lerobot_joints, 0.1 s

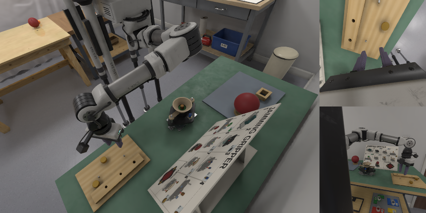R joints 2 108 97 103 74 80 -47, 542 -399 92, 0 1 -100, -82 -57 -1, 38. Torso joints 624. Base. Camera 887 -409 618, -51 38 -77, 67 73 -9
{"j1.pos": 1.8, "j2.pos": 108.0, "j3.pos": 97.1, "j4.pos": 102.8, "j5.pos": 73.7, "j6.pos": 80.0, "j7.pos": -46.7, "grip.pos": 35, "t1.pos": 624.2, "forward.pos": 0.0, "left.pos": 0.0, "turn_left.pos": 0.0}

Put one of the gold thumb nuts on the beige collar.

{"j1.pos": 9.7, "j2.pos": 106.3, "j3.pos": 99.5, "j4.pos": 96.0, "j5.pos": 74.9, "j6.pos": 79.4, "j7.pos": -51.0, "grip.pos": 35, "t1.pos": 624.2, "forward.pos": -0.1, "left.pos": -0.2, "turn_left.pos": 0.0}
